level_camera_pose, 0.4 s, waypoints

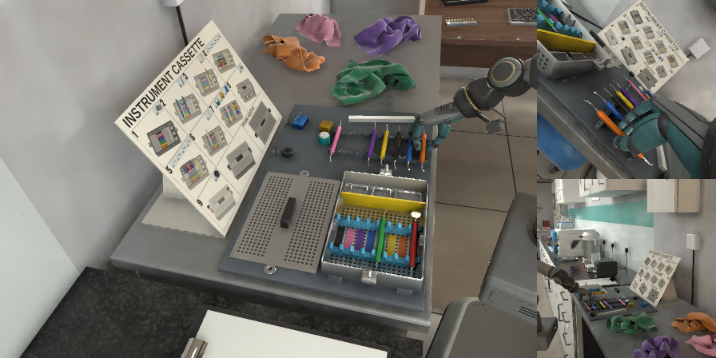R 282 612 748, -14 99 4, -95 -14 28, 11, tips 12 27 105, 18 52 105, 4 51 105. Base. Camera 642, -7 67 74, 99 11 0
R571653437486599504405486528011t500500500i500500500m500500500 B500500500

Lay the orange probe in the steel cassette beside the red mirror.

R570653437486599504405486528000t501506500i500495500m500496500
